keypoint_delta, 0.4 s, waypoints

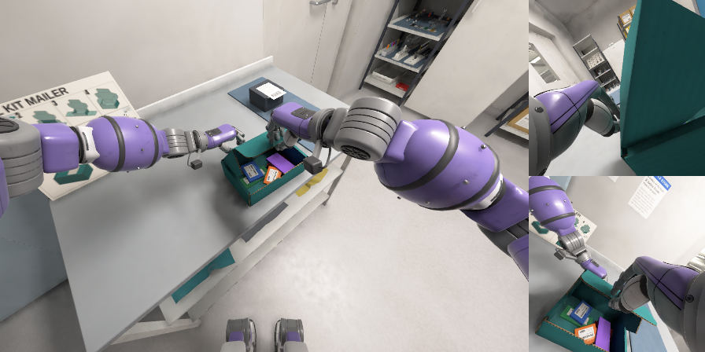R 29 325 333, -22 93 29, -56 -36 74, 6, tips 15 35 125, 21 56 125, 3 56 126, -12 57 122. L -83 483 460, 42 88 23, -66 47 -58, 3, tips 15 -37 124, 21 -56 125, 4 -56 125, -12 -57 121. Base. Head 0 54. Camera 1373, 0 81 58, 100 0 0

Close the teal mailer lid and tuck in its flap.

R515529481470480538479478527t501508498i500500501m501499500r500500500 L500500500496503498502498503t500500500i500500500m500500501 B500500500 E501500
